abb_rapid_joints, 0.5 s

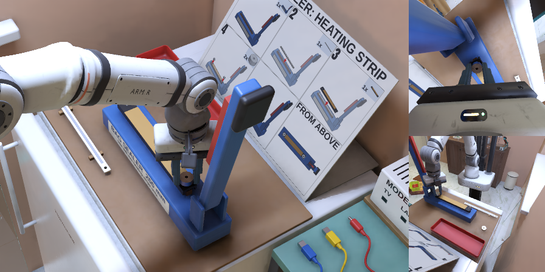R joints 2 24 100 -2 56 -57, 581 -29 103, -1 -3 -100, -82 57 -1, 24. Torso joints 430. Base. Camera 73 -575 1077, 46 46 -76, 75 -66 6
MoveAbsJ [2.3,23.7,100.3,-2.3,56.4,-56.5], vmax, fine, tool0;
g_MoveTo 24.4;
Set_torso [430.1];
Set_base [0.0,0.0,0.0];

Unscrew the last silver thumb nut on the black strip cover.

g_MoveTo 39.4;
Set_base [-0.2,0.0,0.0];
